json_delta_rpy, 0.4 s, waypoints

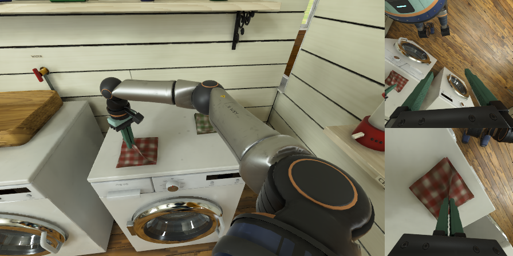R 561 -274 907, 1 0 -100, -6 100 0, 3. L 368 162 1182, 0 0 -100, 0 100 0, 80. Camera 94 -66 1358, 49 -60 -63, -78 -63 0

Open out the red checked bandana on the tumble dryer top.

{"right": {"position": {"x": 20.9, "y": -54.8, "z": 21.2}, "rotation": {"roll": -0.7, "pitch": -0.6, "yaw": 25.0}, "grip": 0.07}, "left": {"position": {"x": -0.2, "y": -0.2, "z": 0.1}}}
